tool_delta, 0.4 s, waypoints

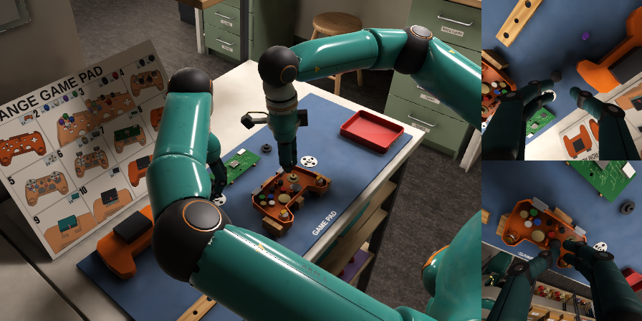R 98 623 703, 14 99 3, 6 -4 100, 3, tips 0 -11 146, 12 9 147, -12 9 147. L -84 622 618, -1 100 1, -100 -1 -4, 24, tips 0 21 145, 12 -20 147, -12 -20 147. Base. Camera 720, 0 66 75, 100 0 0

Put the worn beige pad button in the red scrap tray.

R543441500498495499499t500500500i500500500m500500500 L575535493501501487501t500500500i500500500m500500500 B500500500
